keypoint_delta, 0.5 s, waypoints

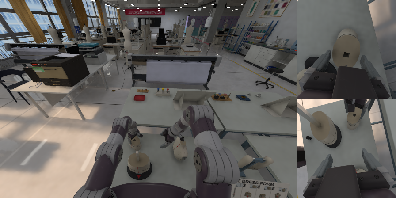R 107 741 416, -47 88 5, 10 0 99, 94. L -139 911 526, 0 100 0, 67 0 74, 94. Base. Camera 1010, 0 62 79, 100 0 0

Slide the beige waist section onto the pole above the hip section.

R500500500500500500500500500 L498506499 B500500500
